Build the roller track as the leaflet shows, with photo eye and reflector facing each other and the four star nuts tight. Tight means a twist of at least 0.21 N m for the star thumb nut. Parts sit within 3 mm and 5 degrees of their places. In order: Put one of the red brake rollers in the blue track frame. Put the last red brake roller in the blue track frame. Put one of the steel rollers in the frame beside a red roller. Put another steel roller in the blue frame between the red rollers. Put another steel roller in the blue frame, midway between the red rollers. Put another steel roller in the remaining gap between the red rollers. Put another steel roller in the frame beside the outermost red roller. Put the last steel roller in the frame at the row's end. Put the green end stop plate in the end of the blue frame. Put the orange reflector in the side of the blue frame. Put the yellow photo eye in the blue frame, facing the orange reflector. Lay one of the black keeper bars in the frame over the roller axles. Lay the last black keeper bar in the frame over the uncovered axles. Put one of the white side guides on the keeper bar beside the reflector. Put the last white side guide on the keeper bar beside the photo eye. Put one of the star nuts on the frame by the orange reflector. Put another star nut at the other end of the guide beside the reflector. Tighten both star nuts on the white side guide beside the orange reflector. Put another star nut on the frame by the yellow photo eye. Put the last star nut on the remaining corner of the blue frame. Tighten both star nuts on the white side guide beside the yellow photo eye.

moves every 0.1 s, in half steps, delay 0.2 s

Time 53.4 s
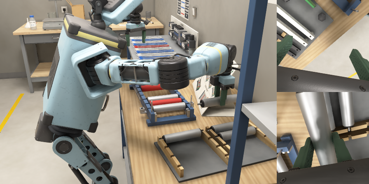C524 R580629515500600499527499404036e526576461 L495606672500600500421500439110e436579714

R434502588
R434500588
R434500588501502502500e525482550
R436498587
R435498585500502500500
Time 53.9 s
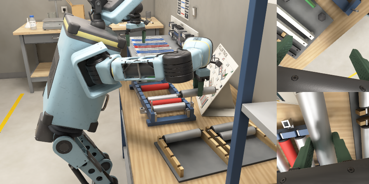C524 R562629539500600499525499403036e531573469 L495606672500600500421500439110e436579714

R435498585500502500500
R434498588
R434498588501502502500e520482583
R434500588e515478585
R435502585502502499500
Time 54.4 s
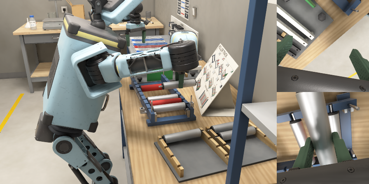C524 R544629563500600499523499403036e538569487 L495606672500600500421500439110e436579714

R438508582502502499500
R450536566
R465558549
R482556526
R495538507
